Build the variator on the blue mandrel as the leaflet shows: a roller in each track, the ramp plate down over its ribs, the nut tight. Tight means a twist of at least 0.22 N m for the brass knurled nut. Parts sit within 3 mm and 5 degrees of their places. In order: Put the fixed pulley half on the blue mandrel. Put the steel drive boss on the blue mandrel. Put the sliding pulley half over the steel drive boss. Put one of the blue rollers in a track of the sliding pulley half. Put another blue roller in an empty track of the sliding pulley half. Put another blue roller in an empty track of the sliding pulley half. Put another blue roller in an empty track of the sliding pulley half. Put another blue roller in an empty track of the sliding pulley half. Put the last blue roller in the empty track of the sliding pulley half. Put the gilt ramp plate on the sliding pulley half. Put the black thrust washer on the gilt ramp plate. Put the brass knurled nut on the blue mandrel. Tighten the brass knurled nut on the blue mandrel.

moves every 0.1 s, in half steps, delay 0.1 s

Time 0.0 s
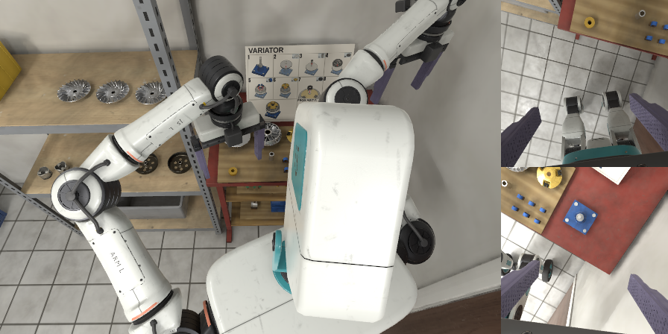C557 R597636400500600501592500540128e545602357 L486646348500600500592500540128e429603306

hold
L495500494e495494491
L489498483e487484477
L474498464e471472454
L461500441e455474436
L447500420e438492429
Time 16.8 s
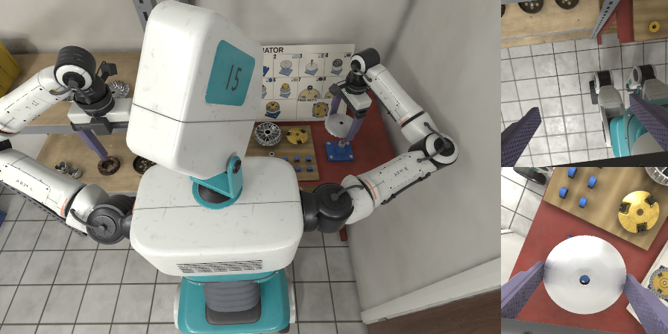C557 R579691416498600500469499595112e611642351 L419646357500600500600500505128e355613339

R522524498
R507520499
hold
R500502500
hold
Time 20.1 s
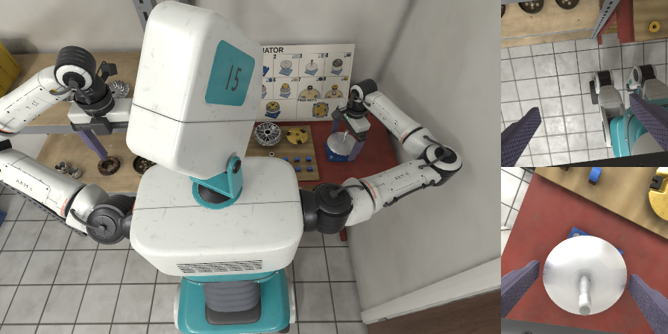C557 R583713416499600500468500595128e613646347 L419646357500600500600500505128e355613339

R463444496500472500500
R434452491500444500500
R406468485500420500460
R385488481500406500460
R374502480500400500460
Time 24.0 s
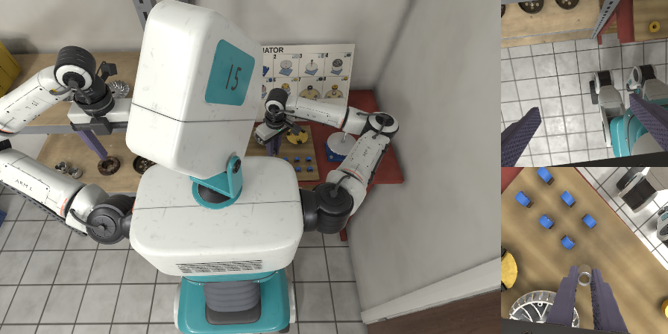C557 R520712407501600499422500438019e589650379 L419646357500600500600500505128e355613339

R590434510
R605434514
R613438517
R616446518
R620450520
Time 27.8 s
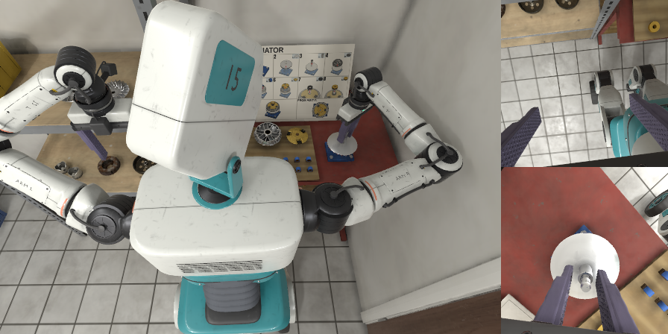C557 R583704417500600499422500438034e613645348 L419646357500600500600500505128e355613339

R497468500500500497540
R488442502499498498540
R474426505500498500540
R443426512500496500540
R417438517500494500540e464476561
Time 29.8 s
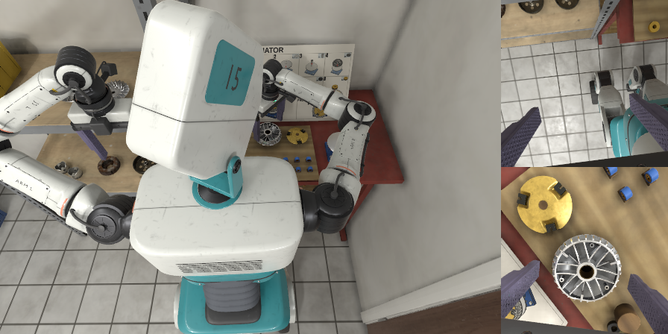C557 R514709433501600499433500425128e572648388 L419646357500600500600500505128e355613339

hold
R498508497
R495518494
R496532495
R499542498
R498534501
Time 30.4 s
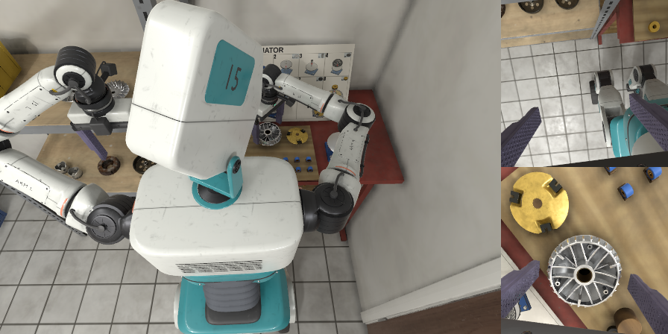C557 R513715432501600499433500425128e572651388 L419646357500600500600500505128e355613339

R500520500
hold
R500502500
hold
R500500500500500500460
R500500500500500500460
R500500500500500500460
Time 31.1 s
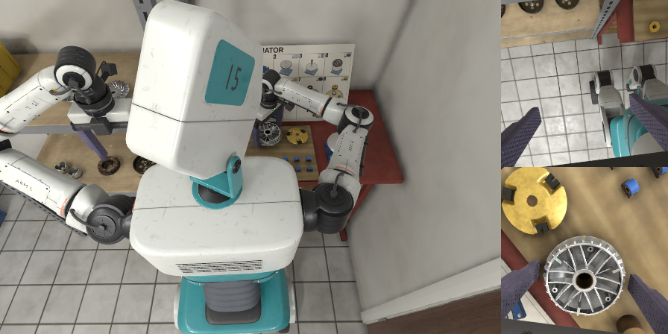C557 R513718432501600499433500425128e572653388 L419646357500600500600500505128e355613339

hold
R500500500500500500460
R500500500500500500490
R500500500500500500490
R500500500500500500490
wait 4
R504486499
R515470496
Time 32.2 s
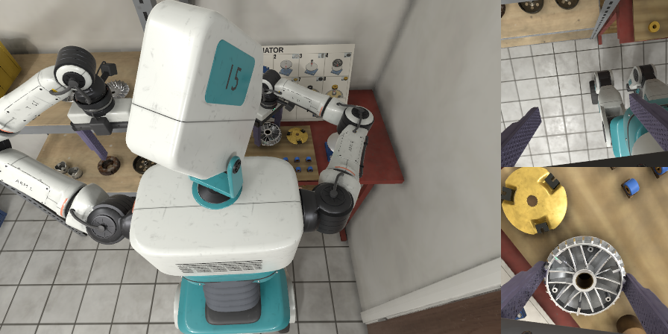C557 R513718432501600499433500425111e573652388 L419646357500600500600500505128e355613339

R542448492501504502500
R572434484500510500500
R595428478500512500500e575462459
R609432473499512498500
R616434472499512498500
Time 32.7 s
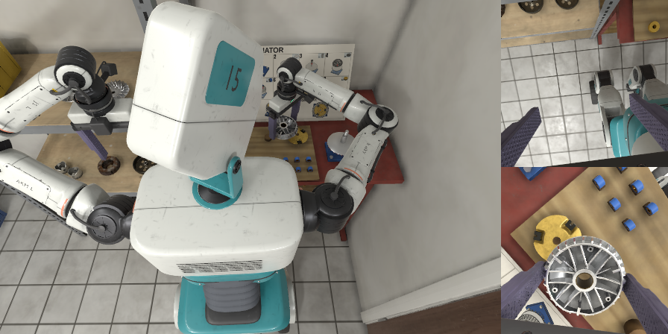C557 R533701428501600500428501431111e589645378 L419646357500600500600500505128e355613339

R617438474500512500500
R620444474500514500500
R624452473497514500500
R626460472499514498500
R621474473499514498500
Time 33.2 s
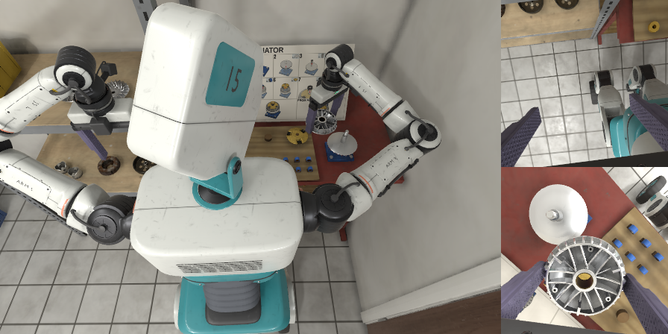C557 R566687420500600500420500441111e606641360 L419646357500600500600500505128e355613339

R599498477499512498500
R572522481499508498500
R541544491
R516554498500502500500
R503542500
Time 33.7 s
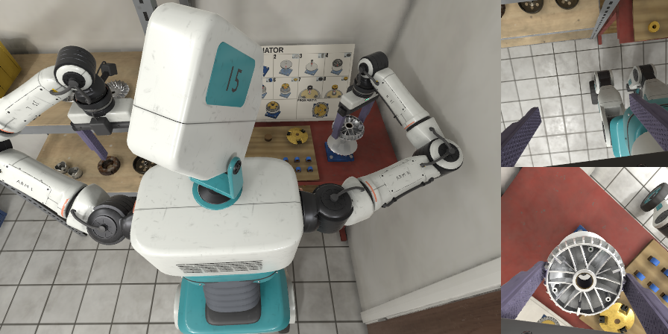C557 R583695416500600499416500446111e612643349 L419646357500600500600500505128e355613339

R500524500e503500495
R497508500e503496498
Re502498499
R500498500
hold
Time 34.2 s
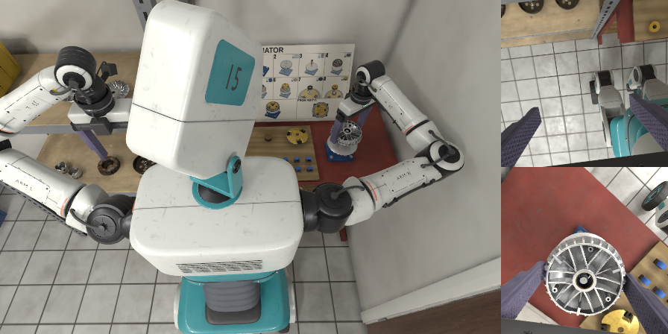C557 R583698416500600499416500446111e613644348 L419646357500600500600500505128e355613339

R500498500
R500500500
R501500502
R501502502
R500504500
R500506500
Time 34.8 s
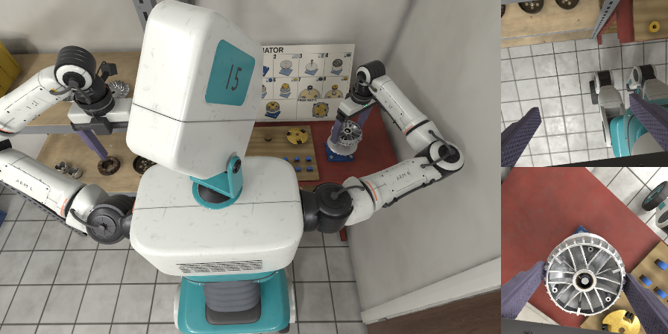C557 R583699416500600499416500446111e612644348 L419646357500600500600500505128e355613339

R502506499
hold
hold
R502516499
R500526497
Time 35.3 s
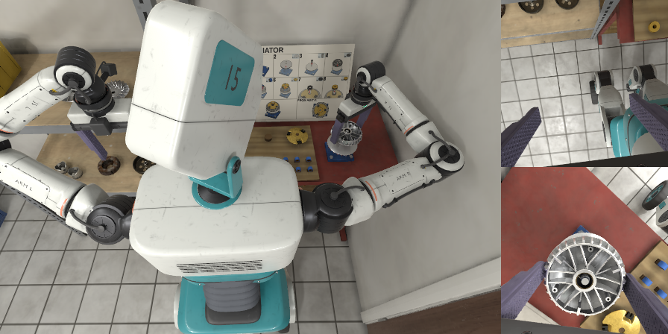C557 R583699416500600500416500446111e613644348 L419646357500600500600500505128e355613339

R500542497
R500556497499500498517
R500532497
R499514496
R500506497
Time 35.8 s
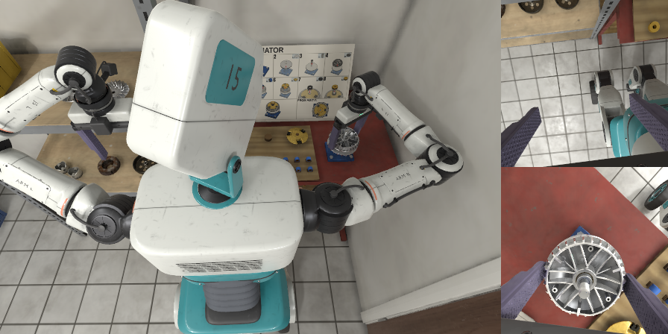C557 R583708416501600500416500446128e613646347 L419646357500600500600500505128e355613339

hold
hold
hold
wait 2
R500488500
R499470498497500500500
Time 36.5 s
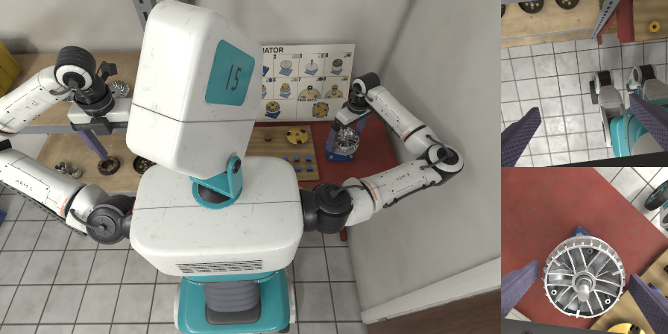C557 R583707416501600500416500446128e613646347 L419646357500600500600500505128e355613339

R492446496499494498500
R481432492500484500500
R457432481500460500500
R430446473500438500460
R413476467500422500460e487488523
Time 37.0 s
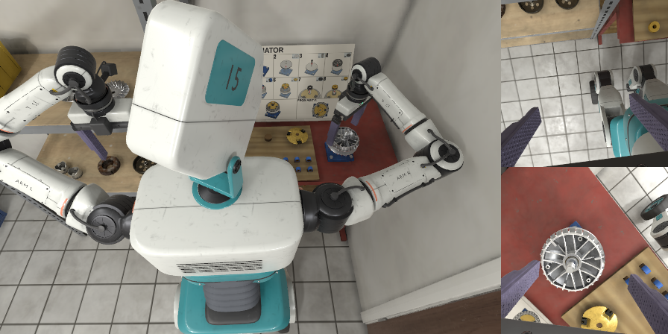C557 R574692412501600500435501424128e612643350 L419646357500600500600500505128e355613339

R405508463497412500460e487494526
R411546466497418500460
R426576472498432501460
R452588482500454503460
R473582491500476503460
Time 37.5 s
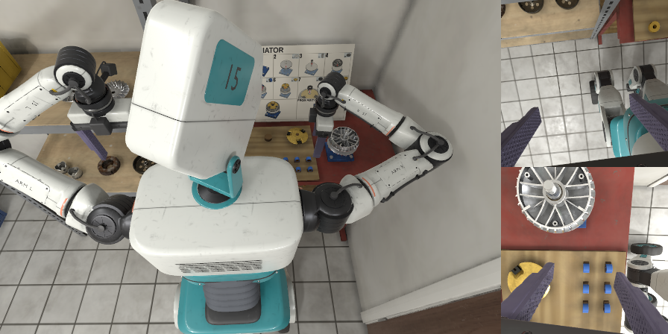C557 R553705405502600500496500400065e609646356 L419646357500600500600500505128e355613339

R488562497500490500461
R496540498500496500500
R500518500
R500506500
hold
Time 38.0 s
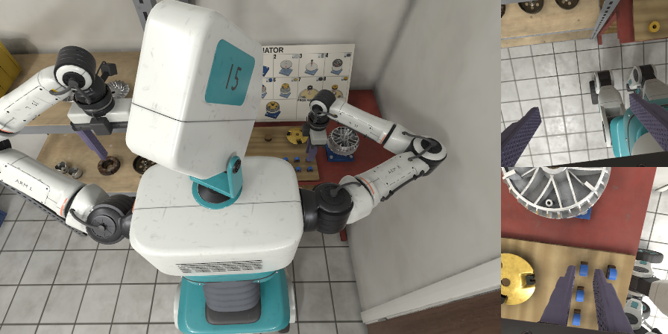C557 R551715404501600500501500400026e608649356 L419646357500600500600500505128e355613339

hold
R501512502
R501522502501500502500
R498520501
R498512501
hold
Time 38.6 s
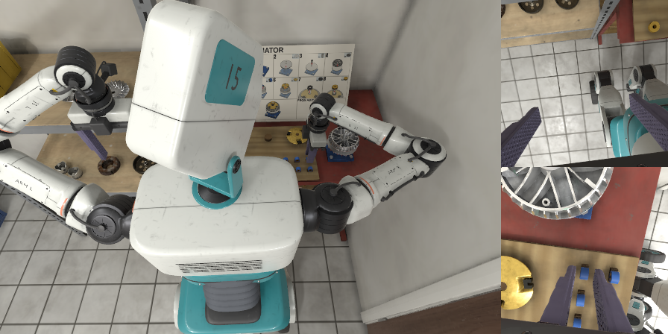C557 R551718404501600500501500400026e608650356 L419646357500600500600500505128e355613339

R500502500
R500500500500498500474
hold
R500500500500500500500
hold
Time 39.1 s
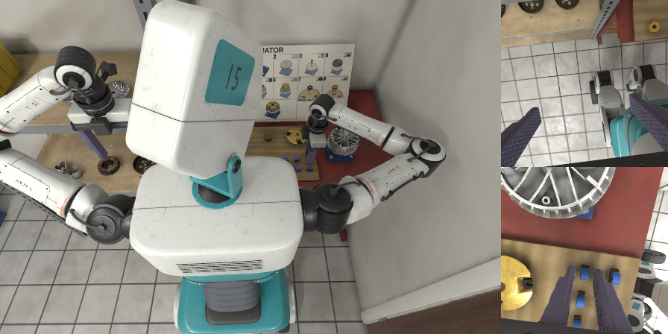C557 R551719404501600500502500400016e608650356 L419646357500600500600500505128e355613339

hold
hold
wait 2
R500484500
R502466503
R515438509499506498500
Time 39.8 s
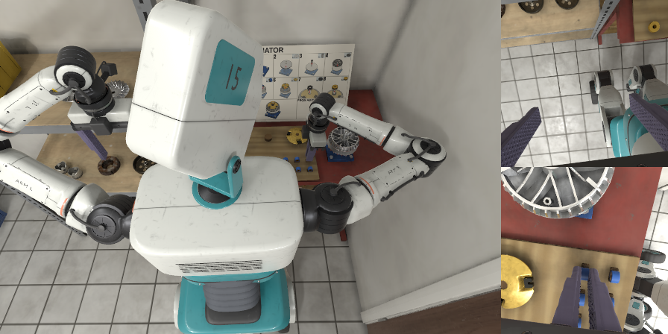C557 R551715405501600501502501400011e609649356 L419646357500600500600500505128e355613339

R531416516497516500500
R555410533498530501500
R576420547500540500500
R585448553500544500500e503478495 Le500502500
R580478549500542497500
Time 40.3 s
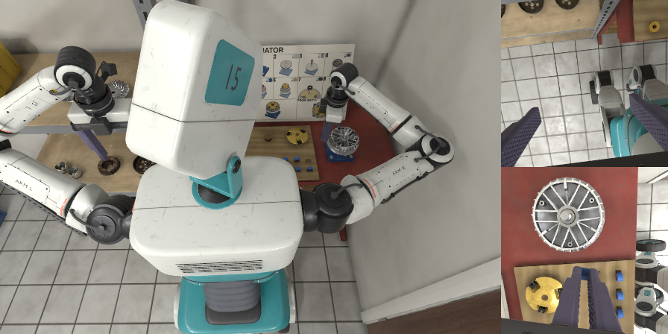C557 R567695414500600499473499404011e610643354 L419646357500600500600500505128e355613339

R557504537500532497500
R533522522500518497500
R516524510502508499500
R504516505
R498510501
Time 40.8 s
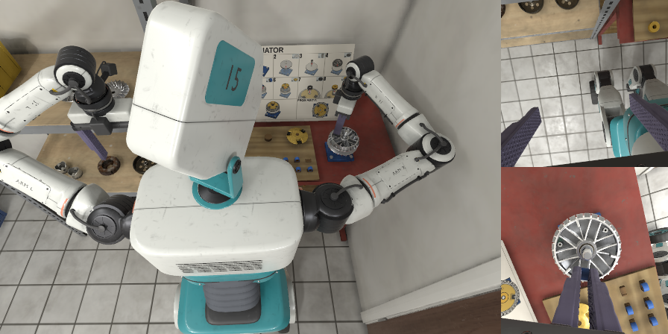C557 R576698420500600499457499410011e610643354 L419646357500600500600500505128e355613339

R497508500
hold
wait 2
R497500502
R497502505
R498508504
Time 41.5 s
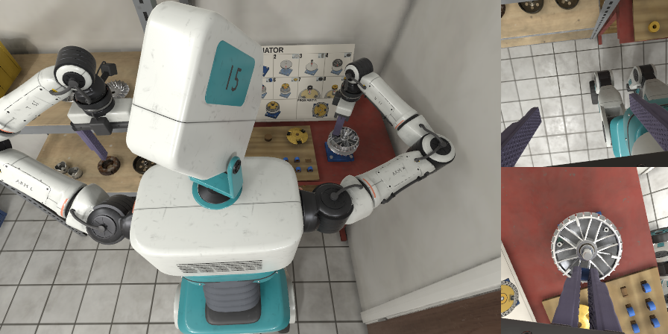C557 R575699420500600499458500409011e609644355 L419646357500600500600500505128e355613339

R498510501
R499508498
hold
R500500500
hold
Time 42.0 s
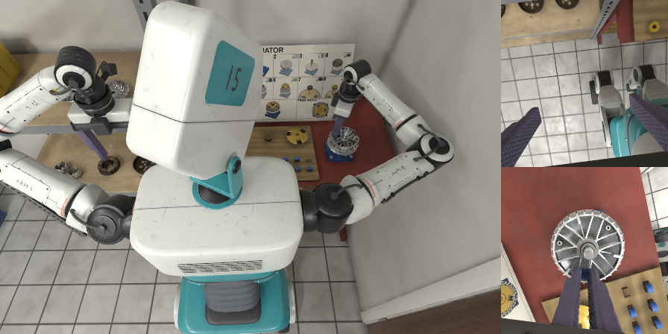C557 R575701420500600499458500409011e609644354 L419646357500600500600500505128e355613339

R500500500500500500515
R500502500
R500506500
hold
hold
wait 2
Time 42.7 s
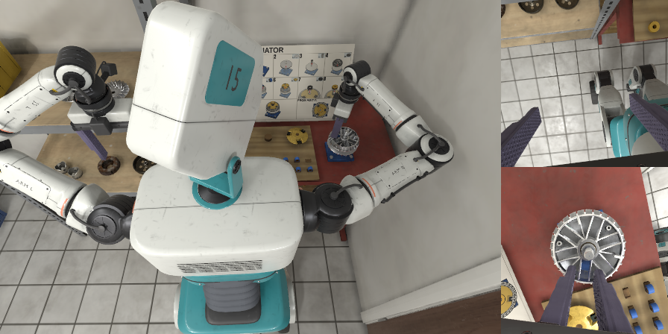C557 R575701420500600499458500409026e609644354 L419646357500600500600500505128e355613339

hold
R495490494500496500500
R486480483499492498500
R466480460500482497500
R445488437502470499500
R429506413500458500500
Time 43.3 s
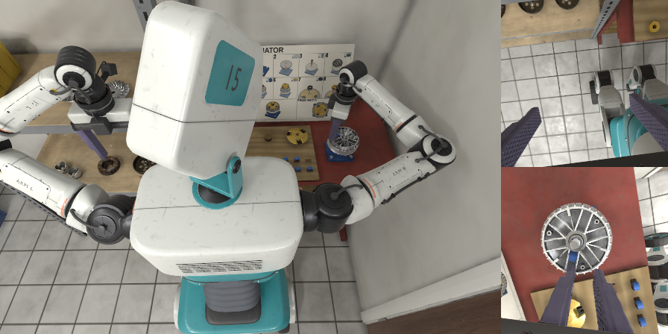C557 R568698412502600500470501404026e611644352 L419646357500600500600500505128e355613339

R422526401498454501500
R430550412498460501500
R448568434498470501500
R469564464497482502500
R487548487
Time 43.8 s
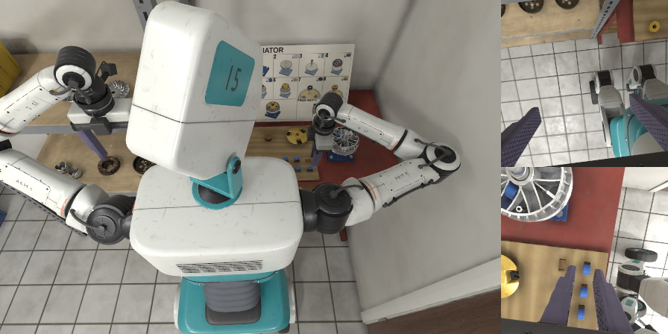C557 R552711393502600501502501400026e612647349 L419646357500600500600500505128e355613339

R496526498
hold
hold
hold
R500514503
R498526504
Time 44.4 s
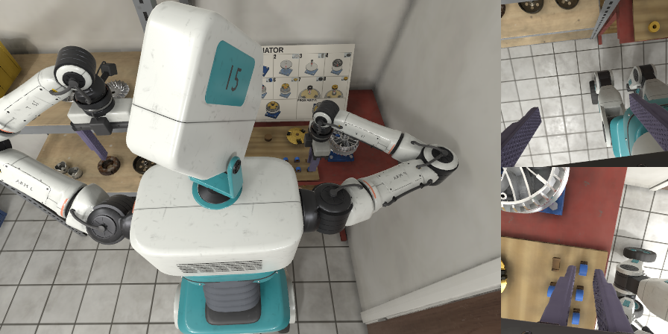C557 R552715393501600500502500400026e612648349 L419646357500600500600500505128e355613339

R498524501
R500514500
R500506500
hold
hold
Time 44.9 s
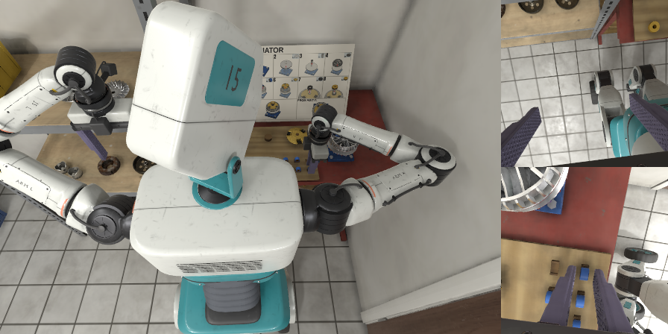C557 R551719393501600500502500400026e612650349 L419646357500600500600500505128e355613339

R500500500500500500474
hold
hold
hold
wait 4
R500484500
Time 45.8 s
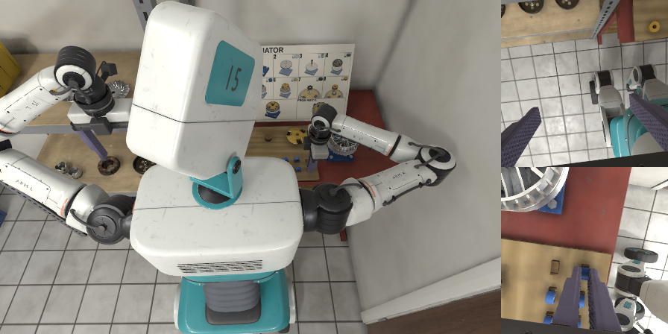C557 R551719393501600500502500400011e612650349 L419646357500600500600500505128e355613339

R502464503e500484503
R514438512500494500500e500474500
R529418523500486500500
R554414542500472500500
R576424560499462498500
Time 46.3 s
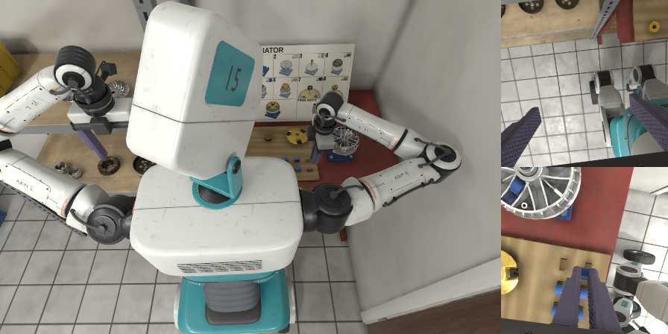C557 R556704397501600500510500401011e613644348 L419646357500600500600500505128e355613339

R582450568499458498500
R575476566502458499500
R554502549502470499500
R532520531500482497500
R514524514
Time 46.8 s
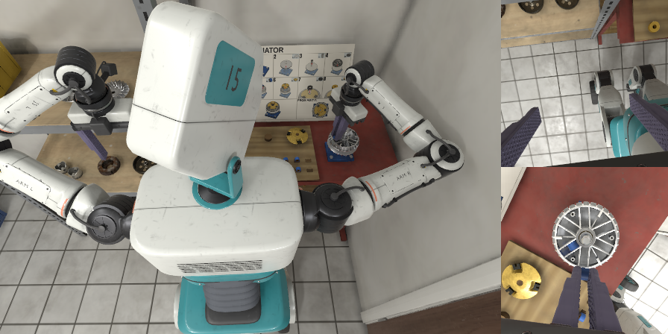C557 R574695412500600500542500409011e612643349 L419646357500600500600500505128e355613339

R504518505502498499500
R500510500
R500506500
hold
hold
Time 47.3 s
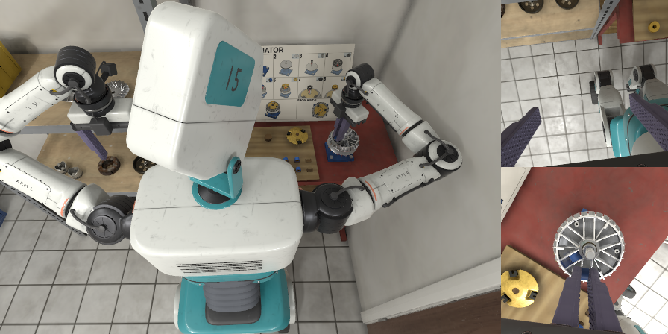C557 R575699413501600500544500410011e612644349 L419646357500600500600500505128e355613339

hold
R499502496
hold
R500502497
hold
hold
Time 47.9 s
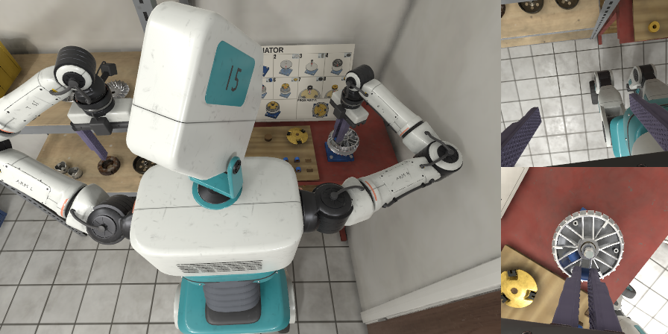C557 R575699413501600500544500410011e612644349 L419646357500600500600500505128e355613339

hold
R500504500
R502506499
R500506497
hold
R500500500
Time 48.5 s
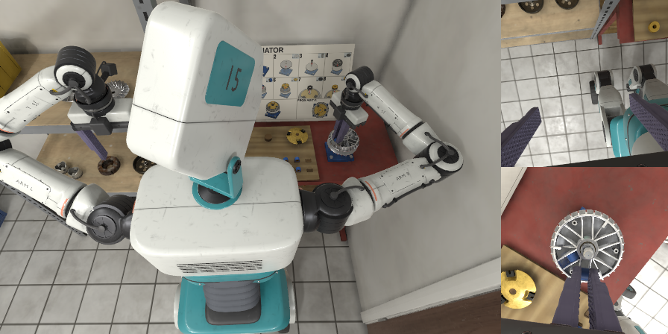C557 R575700413501600500544500410011e613644348 L419646357500600500600500505128e355613339

hold
R500500500500500500515
R500502500
R500504500
hold
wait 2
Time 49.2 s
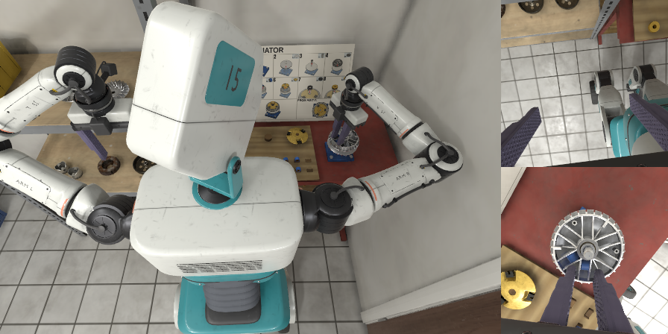C557 R575701413501600500544500410026e613645348 L419646357500600500600500505128e355613339

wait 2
R493490498500502500500
R481480495500506500500
R450484489500516500500
R419498482500528500500
R396518475500538500500
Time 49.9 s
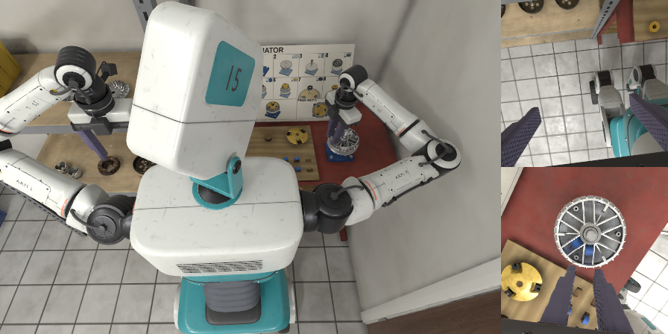C557 R565698410501600501533500405026e611644352 L419646357500600500600500505128e355613339

R385536474500542500500e473508550
R395554474498538501500e469512550
R417562479500530503500e473516540
R452554487501518502500e483522521
R479538493501508502500e492518506
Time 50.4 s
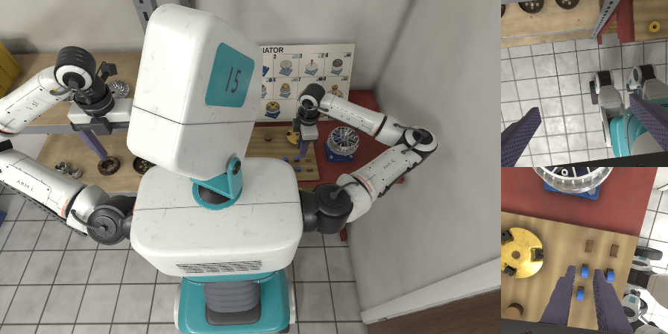C557 R541712404502600500503500400026e603648364 L419646357500600500600500505128e355613339

R493522498e500504500
Re502502499
hold
hold
R501514502
